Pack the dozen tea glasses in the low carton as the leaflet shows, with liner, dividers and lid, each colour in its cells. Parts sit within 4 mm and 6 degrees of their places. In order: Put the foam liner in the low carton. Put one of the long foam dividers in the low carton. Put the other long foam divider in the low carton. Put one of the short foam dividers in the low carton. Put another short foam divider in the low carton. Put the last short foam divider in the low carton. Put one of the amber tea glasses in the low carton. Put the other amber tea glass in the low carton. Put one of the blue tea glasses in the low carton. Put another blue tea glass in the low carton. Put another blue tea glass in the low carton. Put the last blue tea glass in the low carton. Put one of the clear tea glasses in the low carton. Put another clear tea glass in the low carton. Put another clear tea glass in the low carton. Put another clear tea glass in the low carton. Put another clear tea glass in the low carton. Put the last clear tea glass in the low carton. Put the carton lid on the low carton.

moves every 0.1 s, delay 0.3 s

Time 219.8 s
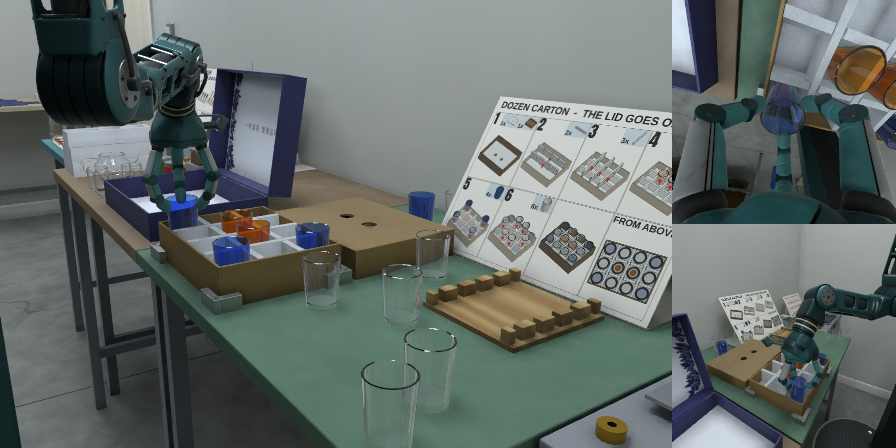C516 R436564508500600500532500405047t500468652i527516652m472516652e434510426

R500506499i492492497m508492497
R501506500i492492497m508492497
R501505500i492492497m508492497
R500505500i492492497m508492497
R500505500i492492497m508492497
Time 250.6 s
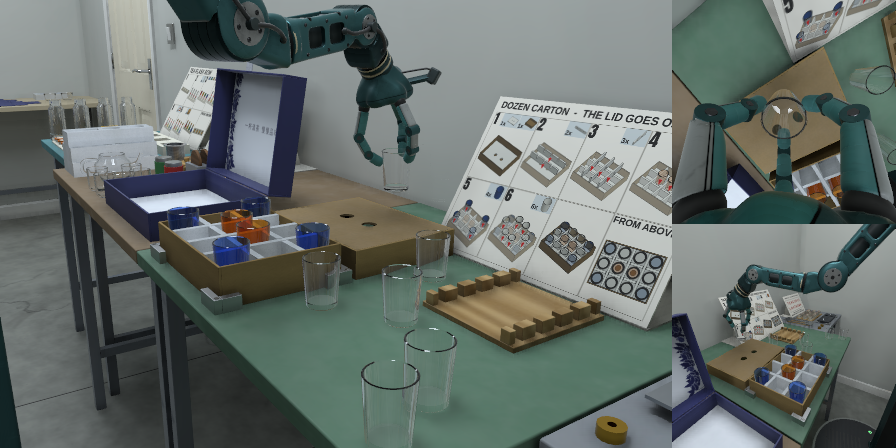C516 R528548529522597502456512411048t500468652i528516652m472516652e466494461

R484500487500486500500i493494497m508492497
R482501486500484500500i493494497m508492496
R480501485500483500500i493494498m508492497
R480501485500483500500i493494498m508492497
R480502486500483500500i493494497m507492497
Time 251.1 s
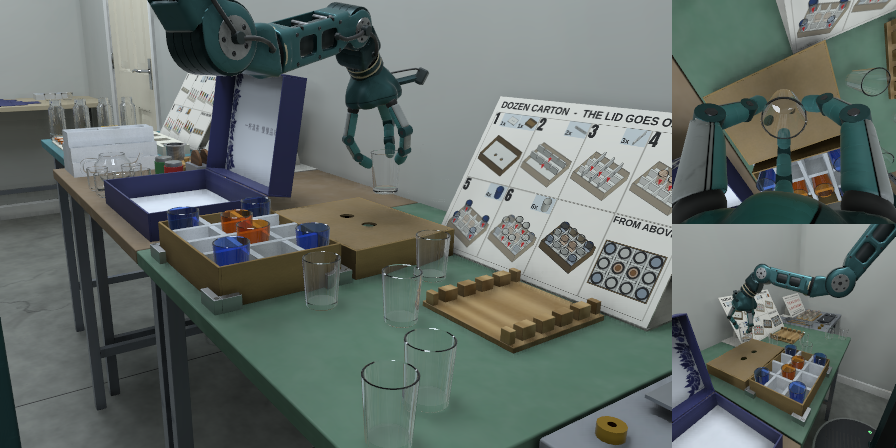C516 R522548525522597506472512405048t500468652i528516652m472516652e462498456

R480502486500483500500i493494497m507492497
R480501486500483501500i493494497m507492497
R480501486500484501500i493494498m507492497
R481502486499484500500i493494498m507492497
R480503485499483500500i493494498m507492497
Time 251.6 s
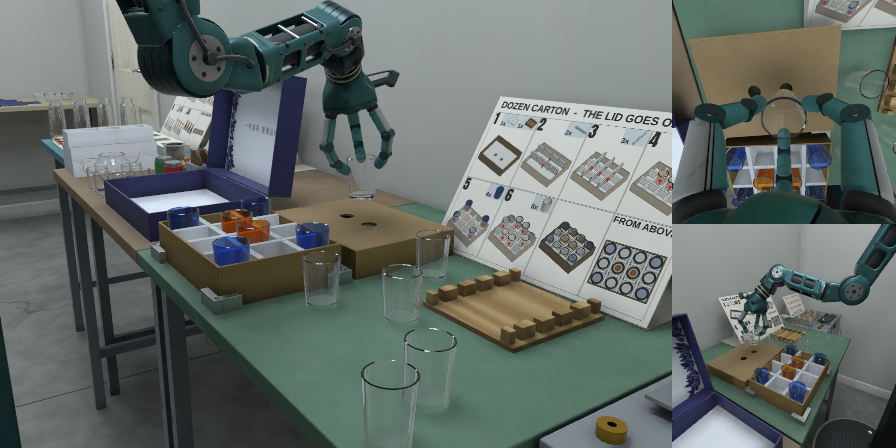C516 R510549516519597513507512401048t500468652i528516652m472516652e455505444

R480502486500483501500i493494497m507492497
R480501486500484501500i493494497m507492497
R481501486500484500500i493494497m507492497
R481502486499483500500i493494498m507492497
R481503486499483500500i493494498m507492497
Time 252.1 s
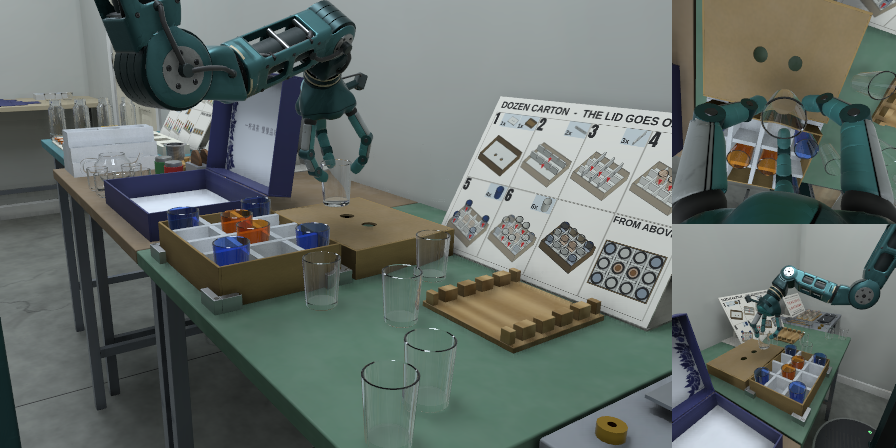C516 R499550509514597518537512408048t500468652i528516652m472516652e450507437

R481503486500484501500i493494498m507492497
R481502486500484501500i493494497m507492497
R483502487499485500500i493494497m507492497
R485504489499488500500i493494497m507492497
R489507493500492501500t500507498i493494498m507492497
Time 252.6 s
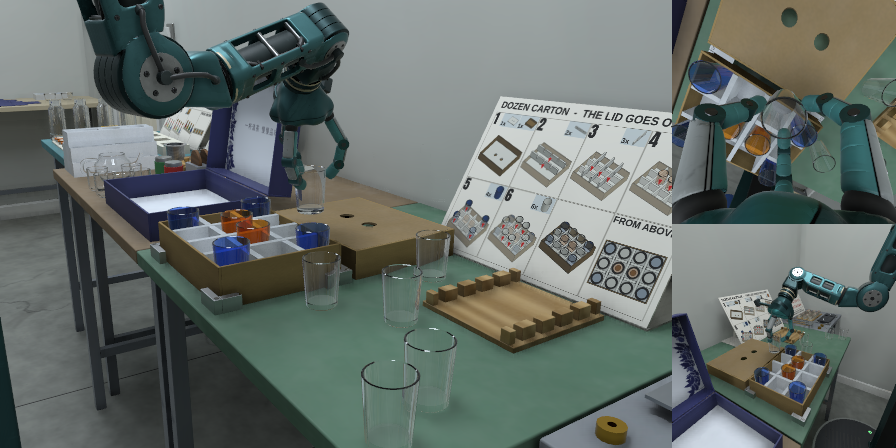C516 R488551501508597522564512424048t500468652i528516652m472516652e446509433

R493510496500495501500i493494498m507492497
R496508498i493494498m507492497
Ri493494498m507492497
Ri493494497m507492497
R500500500i493494497m507492497
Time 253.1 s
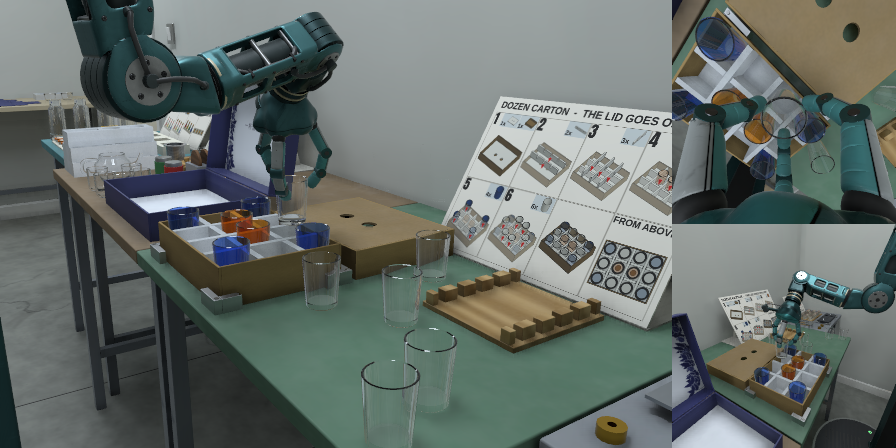C516 R483555498504597522574512434048t500468652i528516652m472516652e444509431

Ri493494497m507491497
R500502500i493494498m507491497
R500504499i494494498m507491497
R500505498i494494498m507491497
R501505498i493494498m507491497
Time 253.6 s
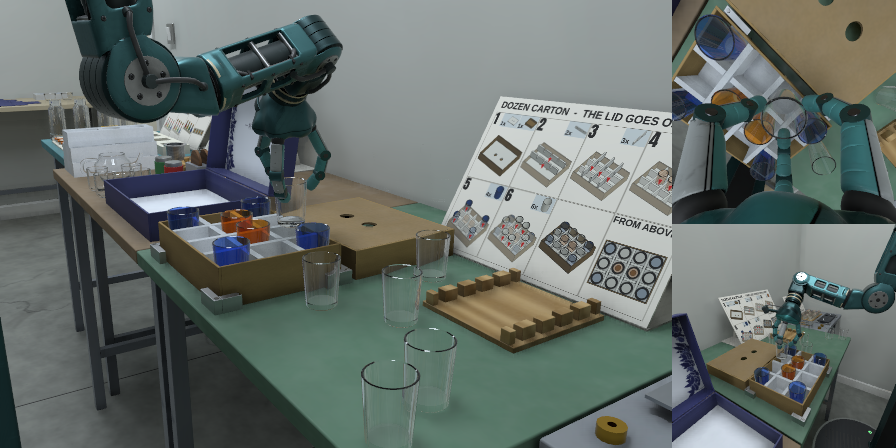C516 R483555498504597522574512434048t500468652i528516652m472516652e444509431

R501505499i493494498m507491497
R501505499i493494498m507491497
R500505499i493494497m507491497
R500505500i493494497m507491497
R500505500i493494497m507491497
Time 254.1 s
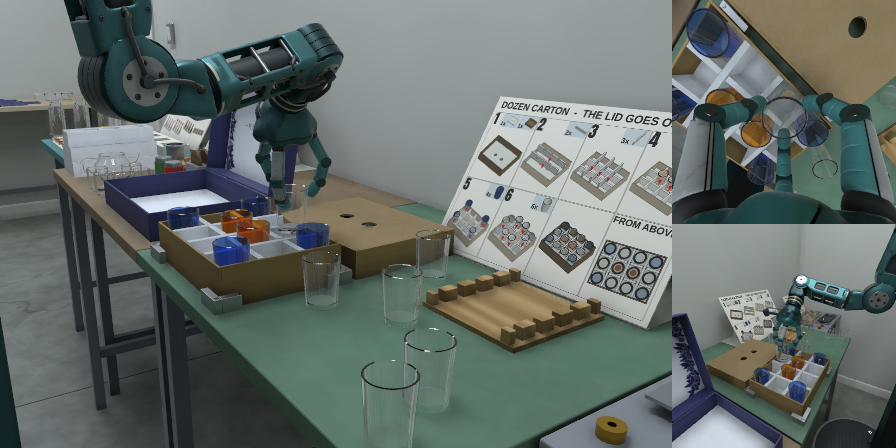C516 R483558497504597522574512434048t500468652i528516652m472516652e443509430

R500505500i494494498m507491497
R500506500i494494498m507491497
R500506500i494494498m507491497
R500505499i494494498m507491497
R500505499i494494498m507491497
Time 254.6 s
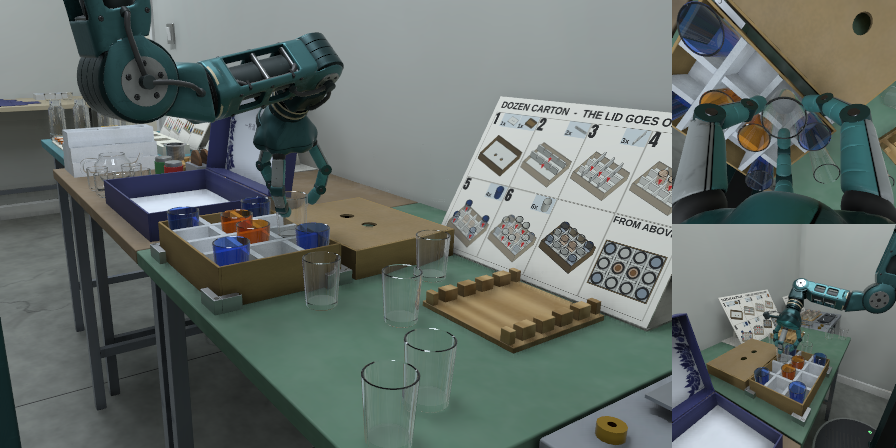C516 R483561497504597522574512434048t500468652i528516652m472516652e443509430

R500505500i494494498m507491497
R500504500i494494498m507491497
R500504500i494493498m507491497
R500506500i494493498m507491497
R500506500i494493497m507491497
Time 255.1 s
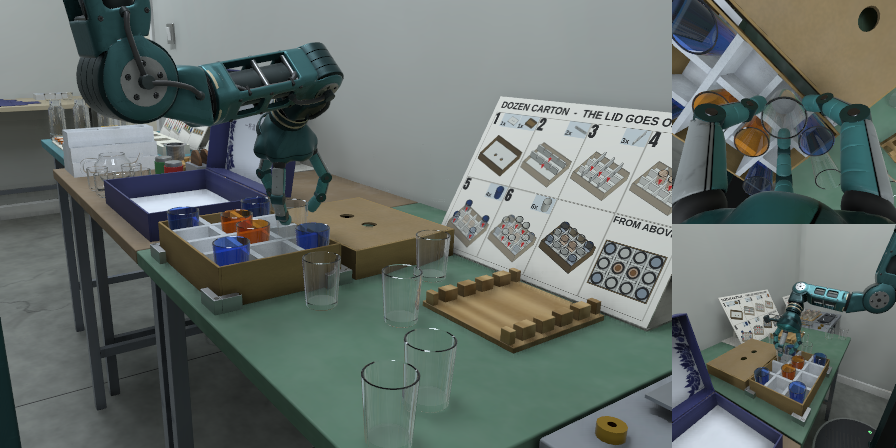C516 R483564497504597522574512434048t500468652i528516652m472516652e443509430

R500505500i494493497m507491497
R500505500i494493497m507491497
R500505500i494494498m507491497
R500505500i494494498m507491497
R500505500i494494498m507491497
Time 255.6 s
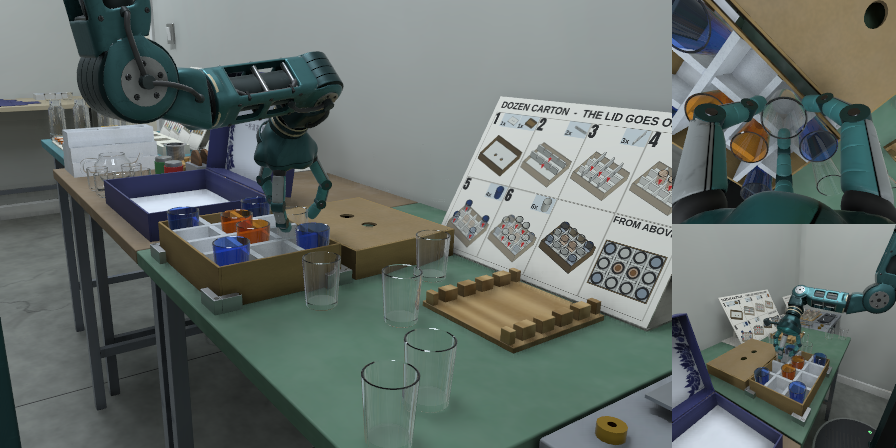C516 R483567497504597522574512434048t500468652i528516652m472516652e443509430

R500503500i494493498m507491497
Ri494493498m507491497
R500500500i494493498m507491497
Ri494493498m507491497
Ri495494498m506492497
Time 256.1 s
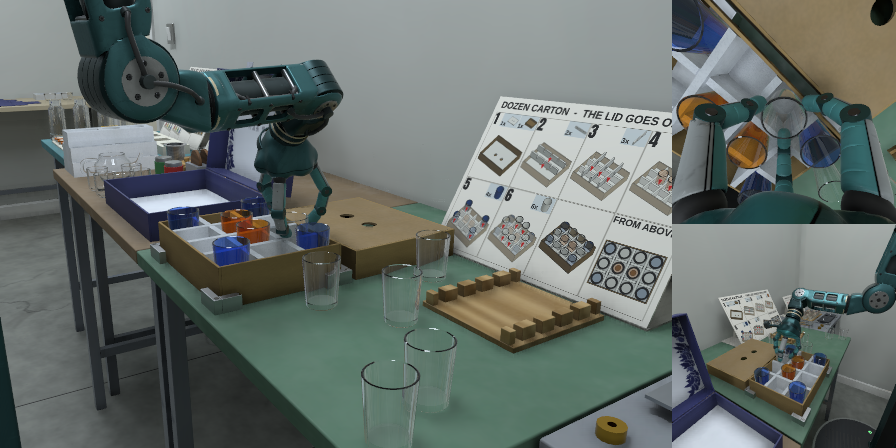C516 R483569497504597522574512434048t500468652i528516652m472516652e443509430

Rt500503499i498497499m503496499
Rt500499500i501500500m499500500
hold
Rt500498500i501501500m499501500
Rt500498500i502501500m498501500
Rt500498500
Rm498501500
R500500500
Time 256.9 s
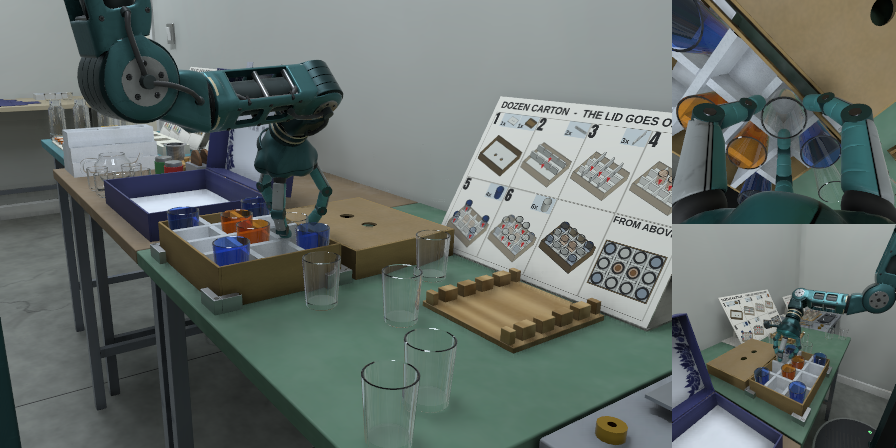C516 R483569497504597522574512434052t500466652i530517652m470517652e443509430

Rm498501500
R500499500
R500498499m498501500
R500497499
R500496499m498501500
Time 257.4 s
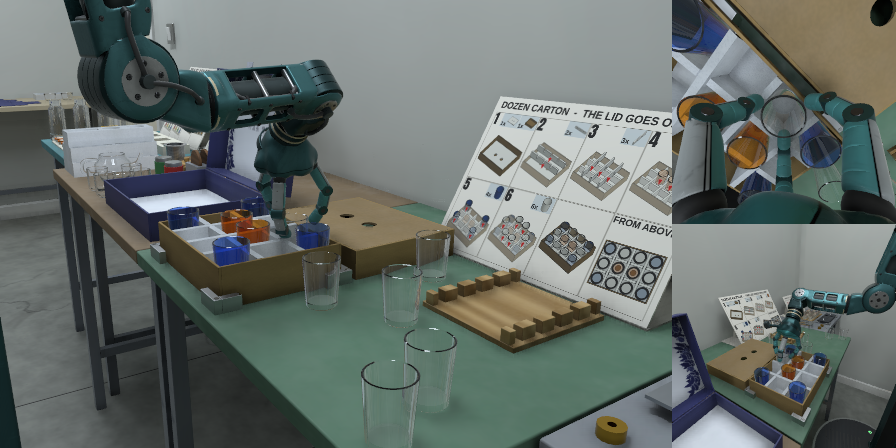C516 R483569497504597522574512434055t500464652i531518652m469518652e443509430

R500495499
R499492498
R499489499t500499500m500500501
R500486500496501500500i501500500
R501483500491502501500t500498500
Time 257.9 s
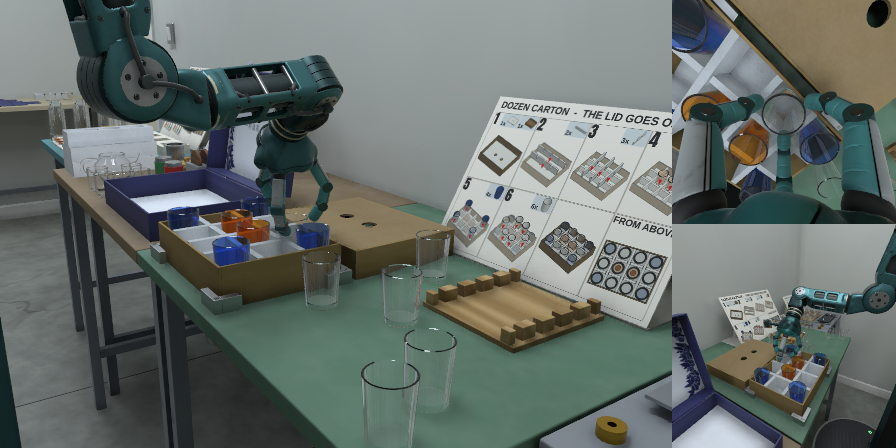C516 R483567497504597522574512434056t500464652i531518652m468519651e443509430

R501482501489503503500i501501500
R501483502489504503500
R501488501492503502500m499500500
R500495500
hold
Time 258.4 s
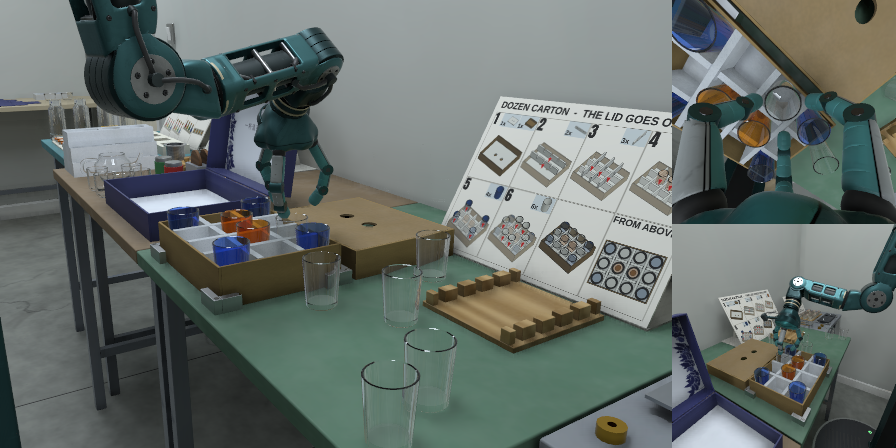C516 R483559496503599510571505430058t500462652i532519652m468519652e447508434

hold
R502500492499502500500t500498500i502501500m498501500
R505501484499505501500t500493500i507504500m494504500
R509501475499508501500
R511501467499511500500
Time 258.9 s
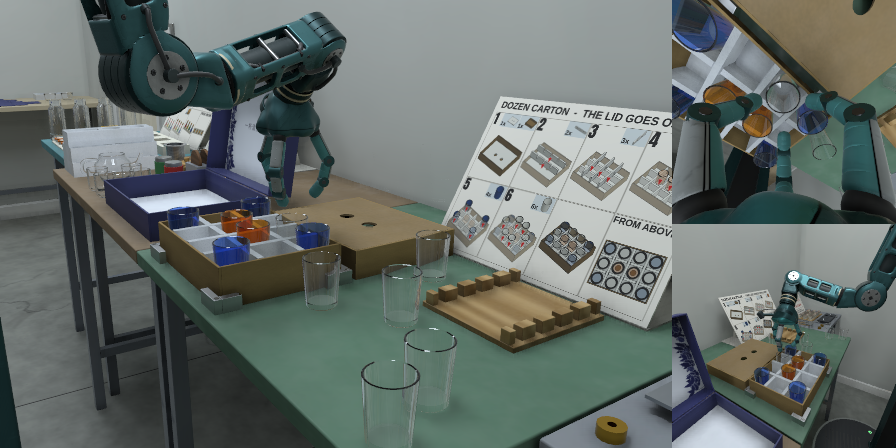C516 R483557496502600505570502428059t500462652i532519652m467519652e447508435

R511501463499512500500
R511501462499512500500
R512501463498511501500
R513501464498511501500
R514501465498512500500
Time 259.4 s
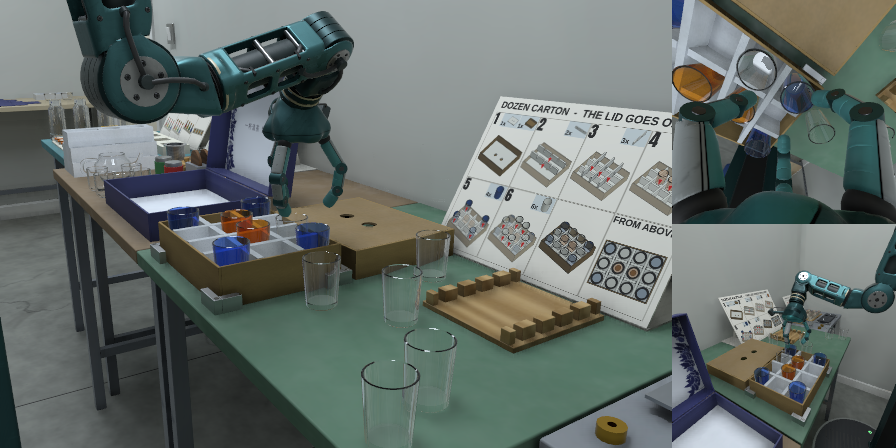C516 R488557480501600503556502417073t500456652i539523652m462522652e442510427

R513501467498511500500
R509507476498508500500
R505513486499505500500
R502514494
R500511499
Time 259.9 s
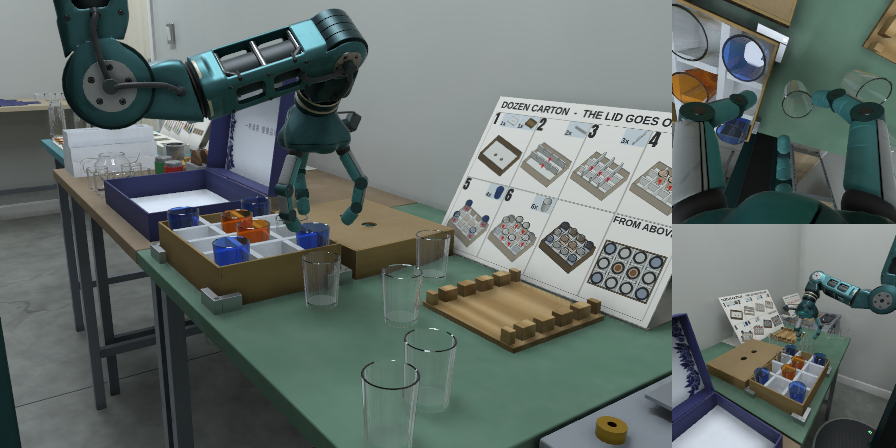C516 R494558462500600501539501408073t500456652i539523652m461522652e440510424

R500507501
hold
hold
hold
R500503499
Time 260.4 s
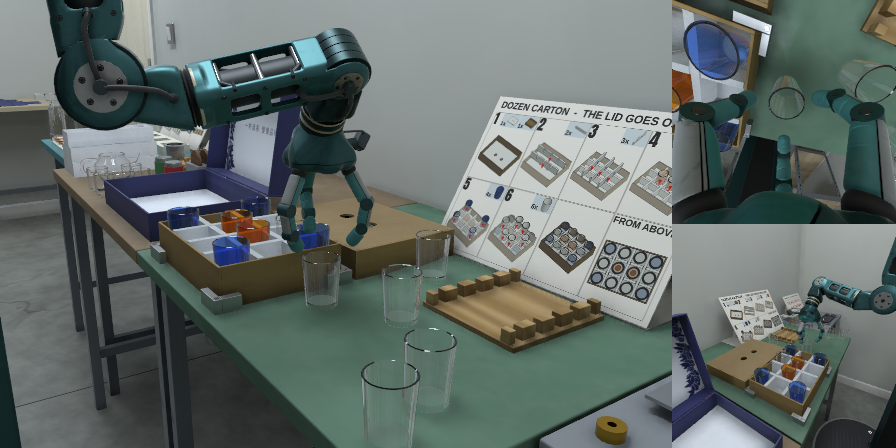C516 R496564459500600500535500406073t500456652i539523652m461522652e439510423

R500506498
R501510497
R501513498
R501514498
R500512499
R500508500
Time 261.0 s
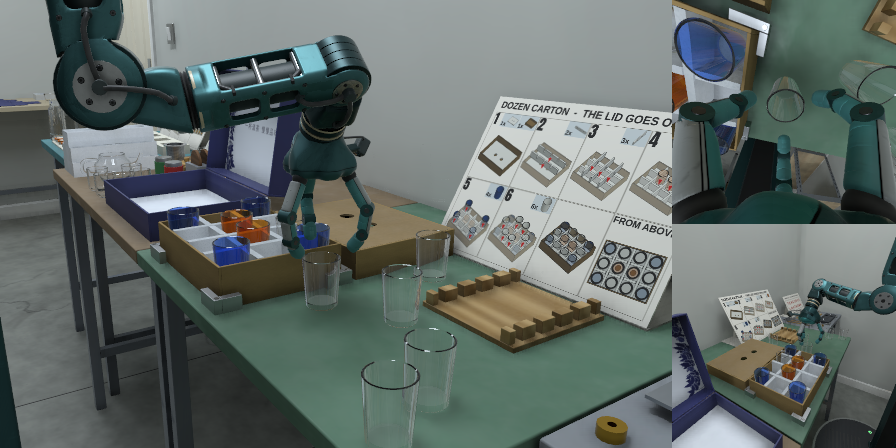C516 R496567458500600500535500406073t500456652i539523652m461522652e439510423

R500505500
R501502500
hold
hold
hold
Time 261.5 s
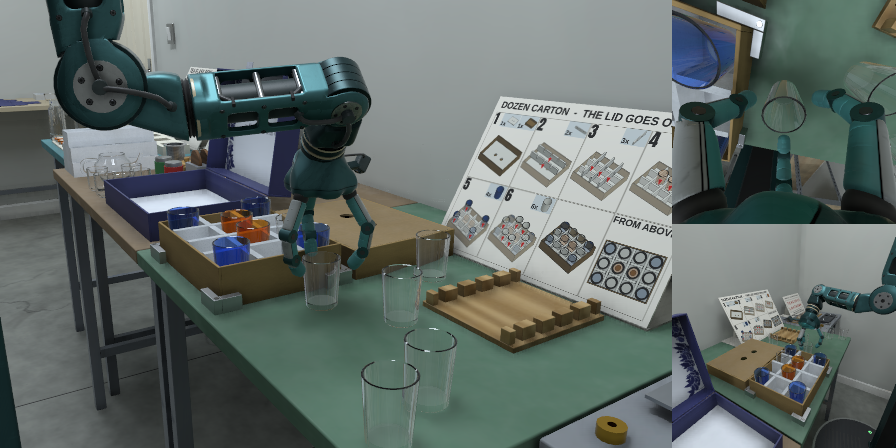C516 R496572458500600500535500406073t500456652i539523652m461522652e439510423

R500501500t500505500i496497500m505497500
R500502500t500510500i491495500m510494500
Rt500511500i490494500m510494500
Rt500511500i490494500m510494500
Rt500501500i498499500m503499499
Rt500503499i495497499m506497498
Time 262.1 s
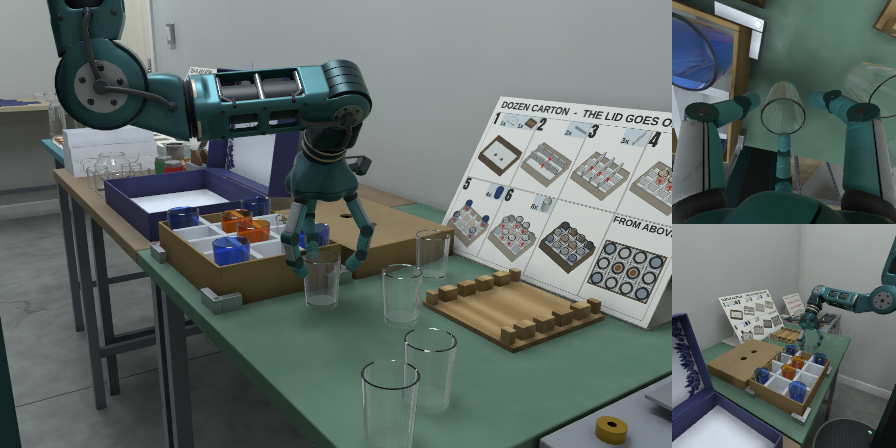C516 R496572458500600500535500406056t500464652i532519652m469518652e439510423

Rt500507498i492495497m510494496
Rt500508498i491495497
R499499500
R499496500
R499491500
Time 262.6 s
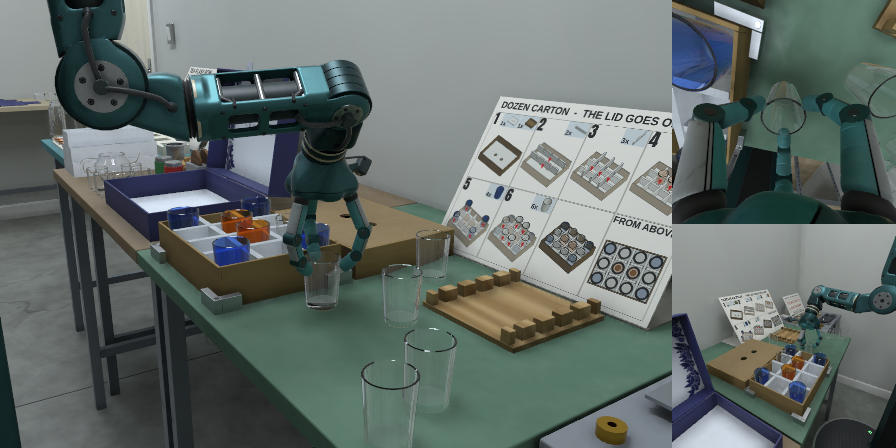C516 R496572458500600500535500406048t500467652i528516652m473516652e439510423

R500485500
R500478500
R501469500
R501462500
R500461503
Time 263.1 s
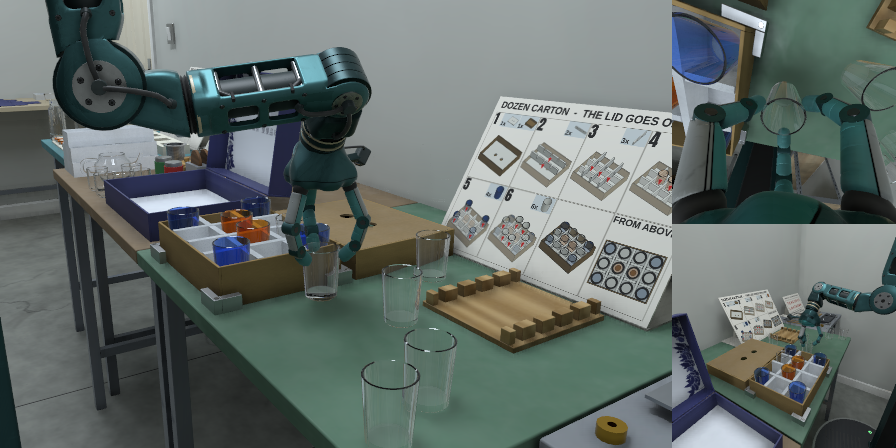C516 R496566458500600500535500406048t500467652i528516652m473516652e438510423

R497466508500499500500
R493477518500493500500
R489486528500487501500
R485494535500485501500
R482500538500485500500
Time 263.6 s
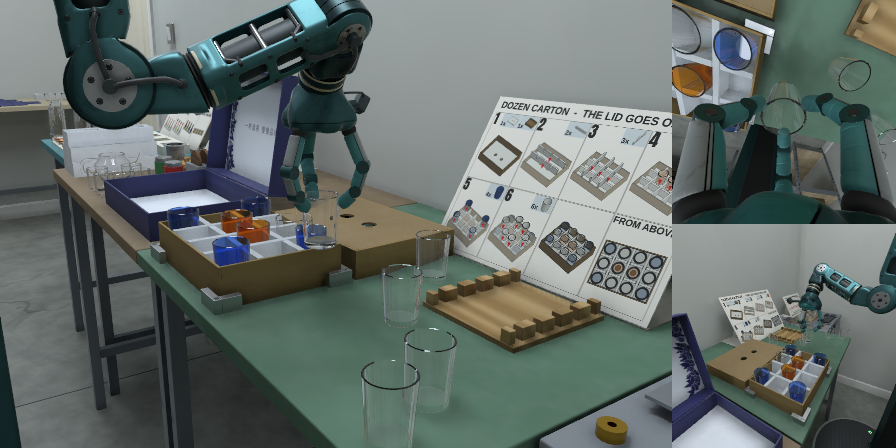C516 R495548461501600500539500408048t500467652i528516652m473516652e441510425

R482501540500484500500
R482499540500484501500
R484499540501484501500
R485500539501484500500
R485500539501484500500
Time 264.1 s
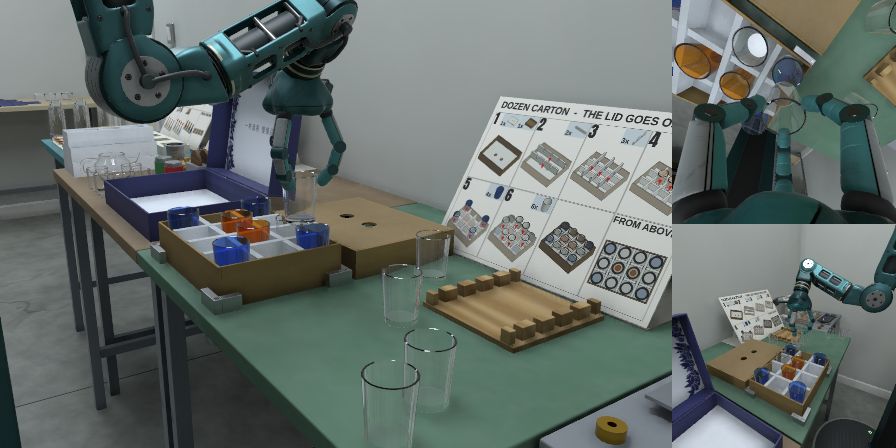C516 R486547482500600499563499423048t500467652i528516652m473516652e446509431

R484500539501485501500
R484499539501485501500i493494497m508494497
R484500537501485500500i493494497m508494497
R489508527501489500500i493494497m508494497
R494516516500495500500i493494497m508494497
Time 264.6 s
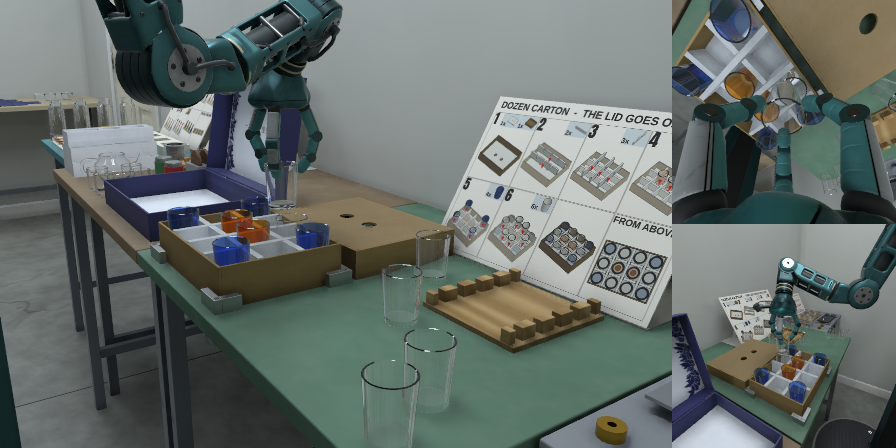C516 R477547503500600500583500445048t500467652i528516652m473516652e452505444

R497517506500498500500i493494497m508494497
R499512501i493494497m508494497
R500507499i493494497m508493497
Ri493494497m508493497
Ri493494497m508493497
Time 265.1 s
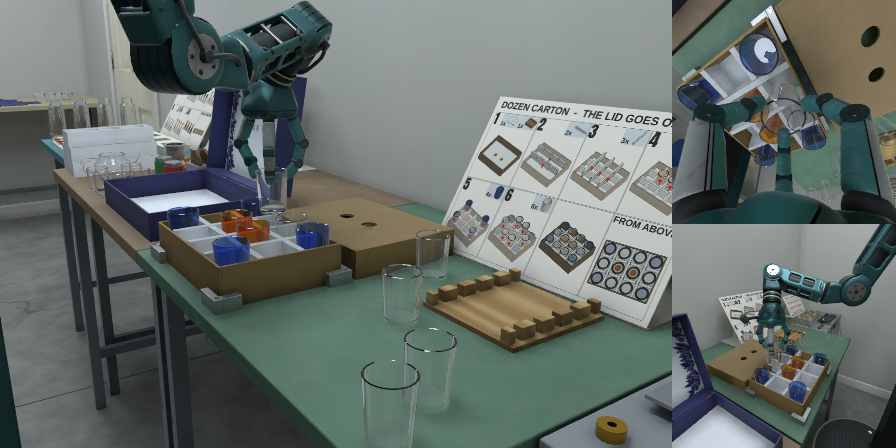C516 R474553512500600500589500454048t500467652i528516651m473516652e452503449

Ri493494497m508493497
Ri493494497m508493497
R500502500t500507497i493494498m507493497
R499505500i494494498m507493497
R499505500i494494498m507493498
R499505501t500507498i493494497m507493497
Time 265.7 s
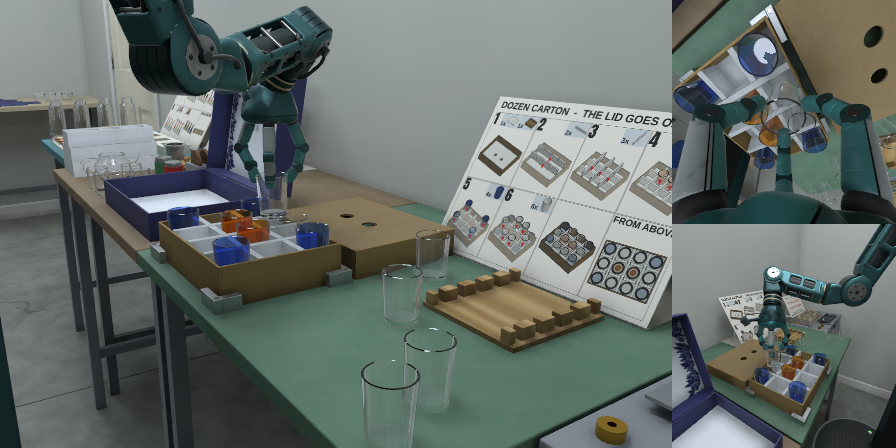C516 R474554511500600500589500454048t500467652i528516651m473516652e452504449

R499505500i493494497m507493497
R499505500i493494497m507493497
R500505500i494494498m507493497
R500505500i494494498m507493497
R500505500i494494498m507493497
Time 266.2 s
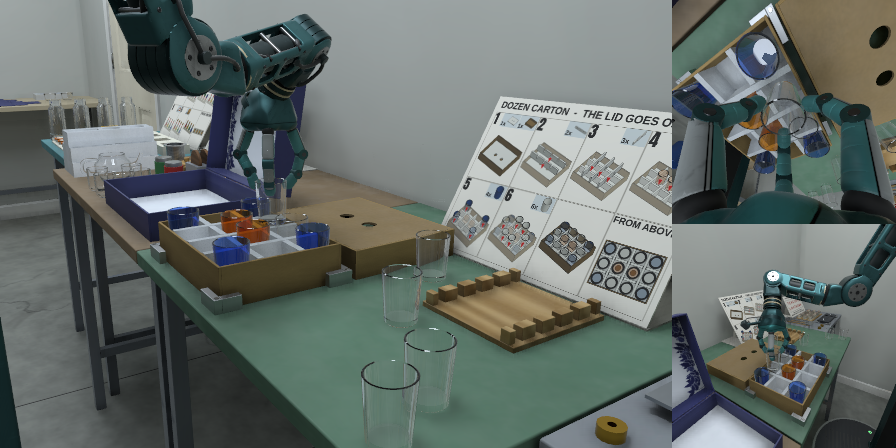C516 R473558512500600500589500454048t500467651i528516651m473516652e452504449

R500506500i493494498m507493497
R500506501i493494498m507493497
R500505500i493494497m507493497
R500505500i493494497m507493497
R500505499i494494497m507493497
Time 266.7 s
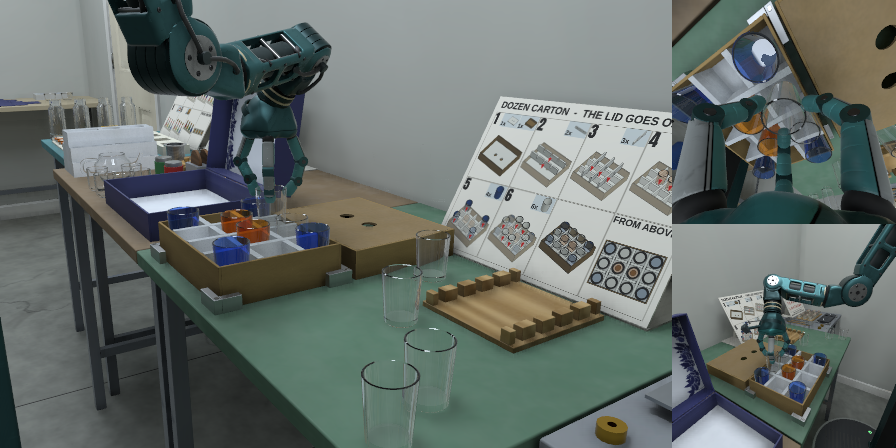C516 R473561512500600500589500454048t500467651i528516652m473516652e452504449

R500505499i494494498m507493497
R500505499i494494498m507493497
R500505500i494494498m507493497
R500506500i494493498m507493497
R500506500i494493498m507493497
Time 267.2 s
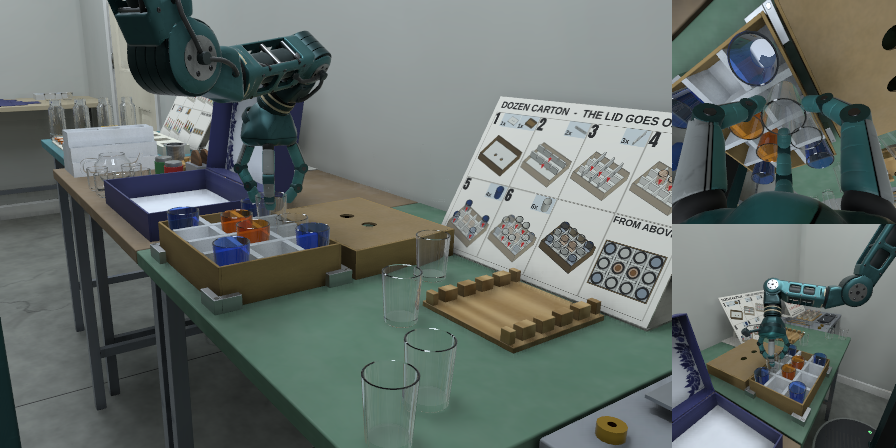C516 R473564512500600500589500454048t500467651i528516652m473516652e452504449

R500505501t500508498i494493498m507493498
R500505501i494493497m507493497
R499505500i494493497m507492497
R499505500i494493498m507492497
R500505500i494493498m507492497
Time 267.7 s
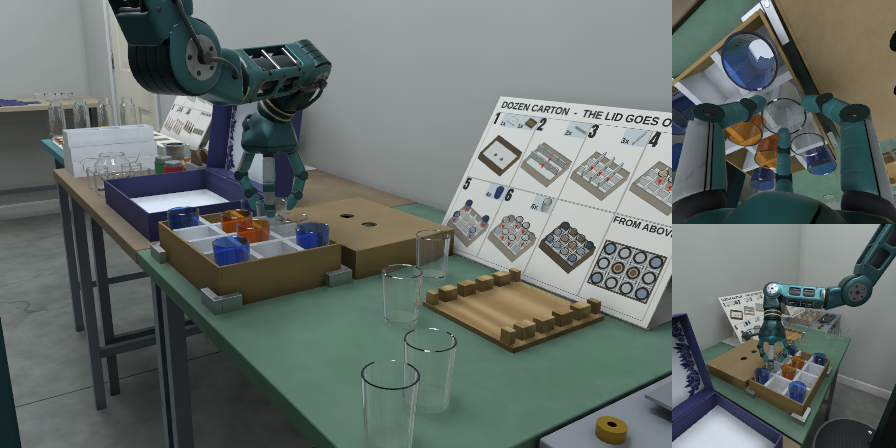C516 R473567512500600500589500454048t500468652i528516652m473516652e452504449

Ri494493498m507492497
Ri494493497m507492497
Ri494493497m507492497
Ri494493497m507492497
Ri494493498m507492497
Ri494493498m507492497
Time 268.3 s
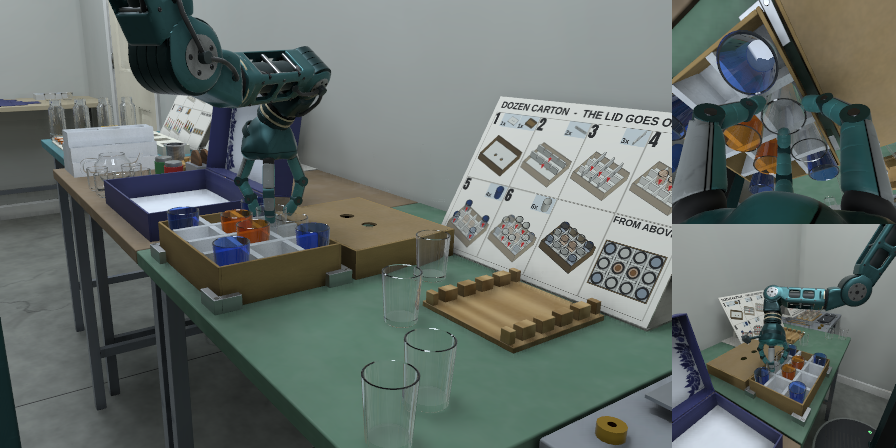C516 R473569512500600500589500454048t500468652i528516652m473516652e452504449

Ri494493498m507492497
Ri494493497m507492497
Ri494493497m507492497
R500499499i494493497m507492497
Ri494493498m507492497
R501499499i494493498m507492497
R501500499i494493498m506492497
Ri494493498m506492498
Ri494493497m506492497
Ri494493497m506492497
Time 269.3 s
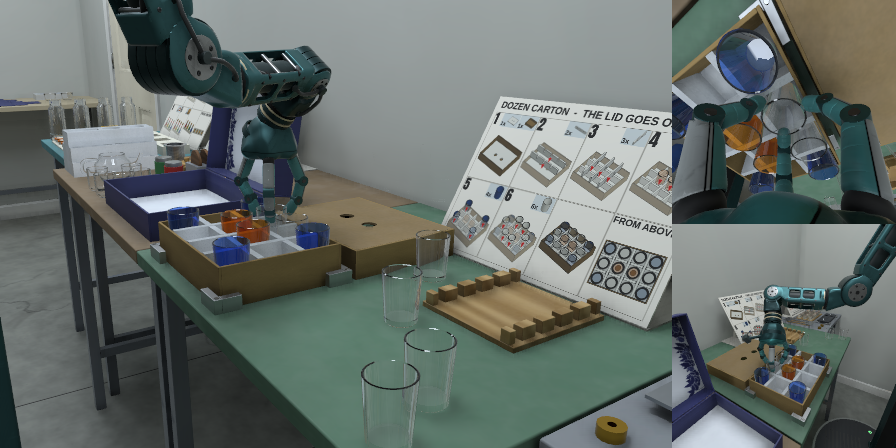C516 R473569511500600500589500454048t500468652i528516652m473516652e452504449

Ri494493498m507492497
Rt500505499i497496499m504495499
Rt500501500i499499500m501499500
Rt500499500i501500500m499500500
Rt500499500i501501500m499501500
Rt500498500i502501500m498501500
hold
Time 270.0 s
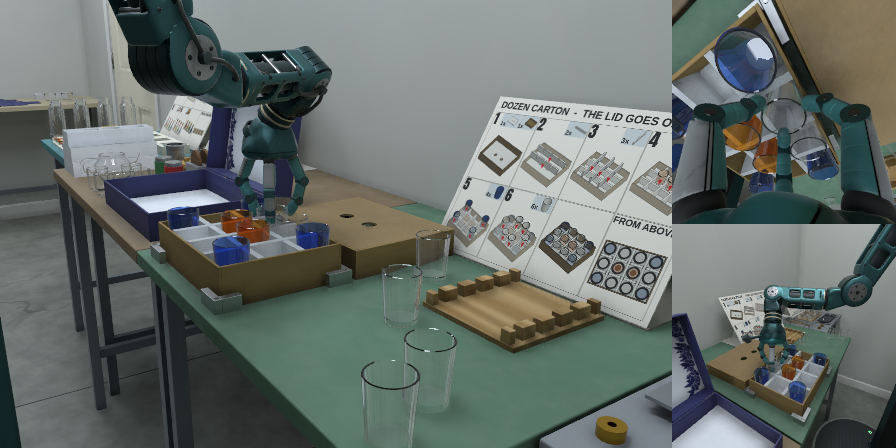C516 R474569511500600500589500454051t500466652i529517652m471517652e452504449

hold
Rm498501500
Rt500499500i501501500
hold
R500499499
R500497499t500499500
R500495500
R500492500
R500488499
